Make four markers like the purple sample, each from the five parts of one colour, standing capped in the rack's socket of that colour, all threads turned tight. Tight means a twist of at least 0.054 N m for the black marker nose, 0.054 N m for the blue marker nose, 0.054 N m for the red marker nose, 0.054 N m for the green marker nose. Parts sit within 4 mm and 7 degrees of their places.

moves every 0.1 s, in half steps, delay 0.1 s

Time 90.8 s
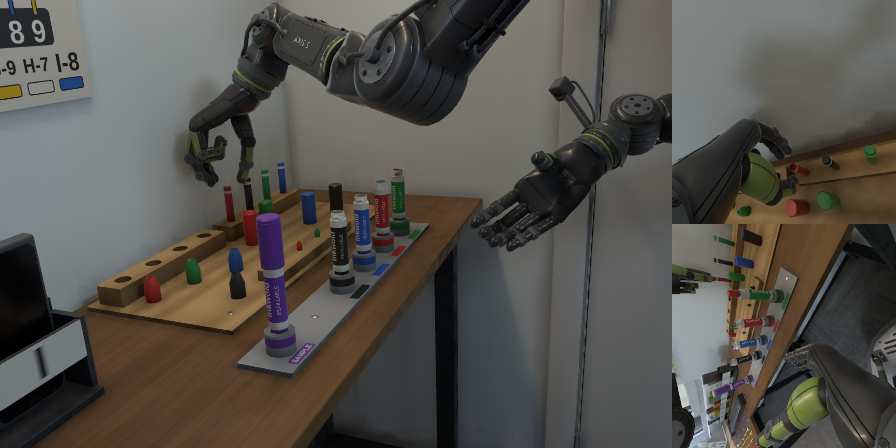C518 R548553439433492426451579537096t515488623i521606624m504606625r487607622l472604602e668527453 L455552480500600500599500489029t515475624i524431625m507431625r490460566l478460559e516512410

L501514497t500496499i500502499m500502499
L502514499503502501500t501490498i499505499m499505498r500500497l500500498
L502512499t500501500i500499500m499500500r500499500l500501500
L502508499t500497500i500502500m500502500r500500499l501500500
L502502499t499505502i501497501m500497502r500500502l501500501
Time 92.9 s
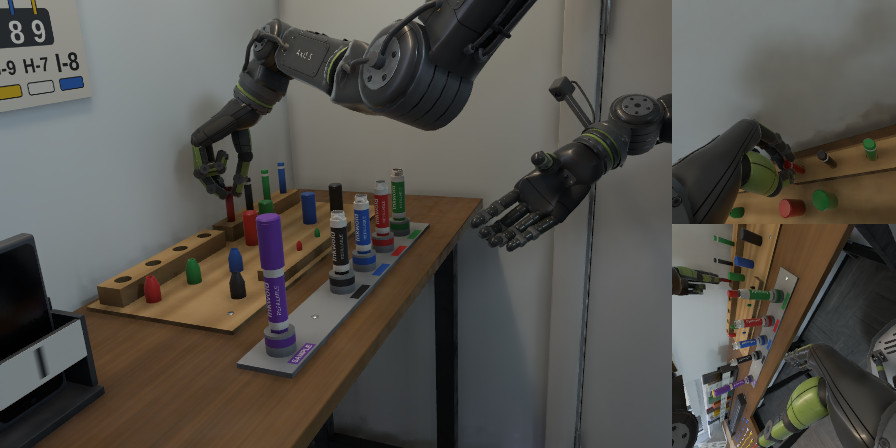C518 R548553439433492426451579537096t515488623i521606624m504606625r487607622l472604602e668527453 L454556480500600501599500488005t515464624i524444625m506446625r490460566l479461559e518514409

Lt501492498i498505498m500502499r500500497
Li498506498r500500497l501499497
Lm500503499
Lr500500497l500500498
Lm500502499l500500498
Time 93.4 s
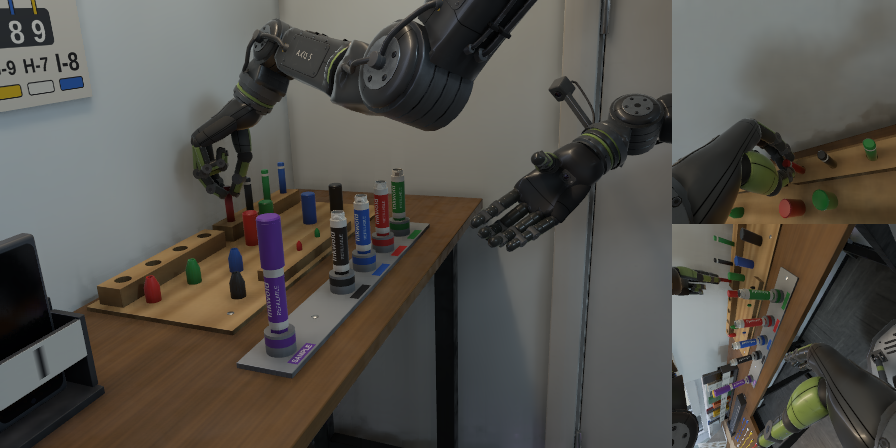C518 R548553439433492426451579537096t515488623i521606624m504606625r487607622l472604602e668527453 L454556480500600501599500488003t515463624i524443625m506447624r490460560l479460554e518514409

Lr500499497l500500498
hold
Lr500499498l500499498
L502496499
L502490499
L502482499r500499499l500499499
L500476500
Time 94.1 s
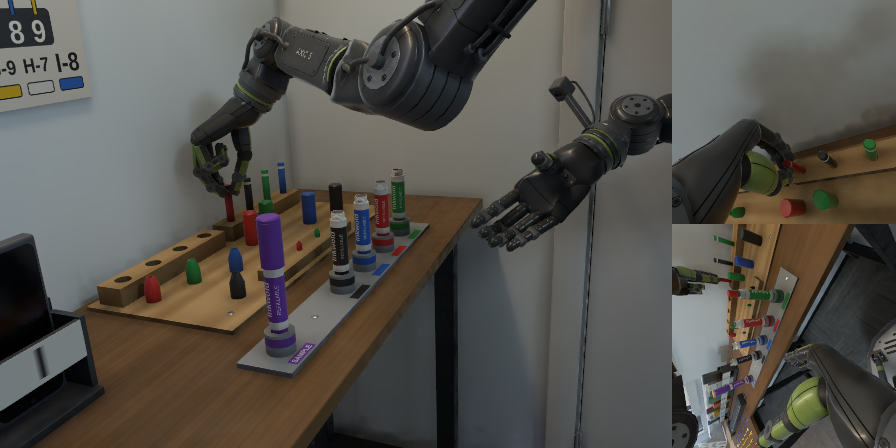C518 R548553439433492426451579537096t515488623i521606624m504606625r487607622l472604602e668527453 L455555480500600501599500488003t515463624i524443625m506447624r490459557l479459551e517514409

L500474500
L500470500r499499499
L500466500
L502464499
L506462498500502500500
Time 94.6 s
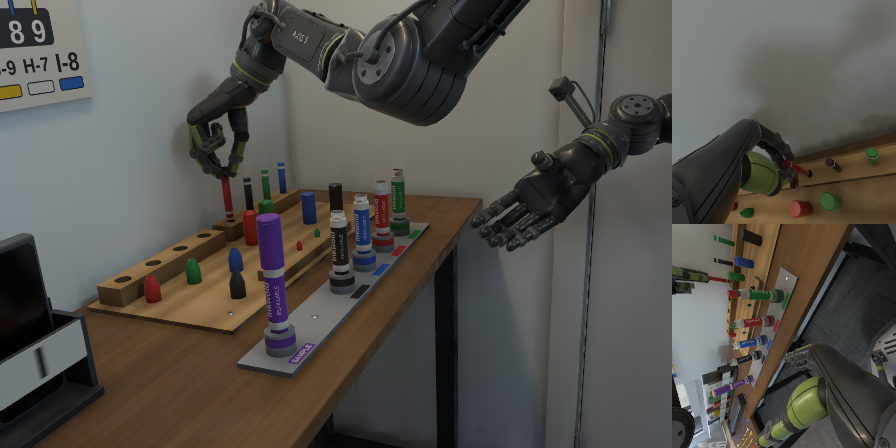C518 R548553439433492426451579537096t515488623i521606624m504606625r487607622l472604602e668527453 L454548480500600501599500488003t515463624i524443625m506447624r490458556l478458551e516512410

L515462494500504500500
L526462489500504500500
L539468483499504498500
L548474479499506498500
L553476477498506501500t502491497i499507498r500499500
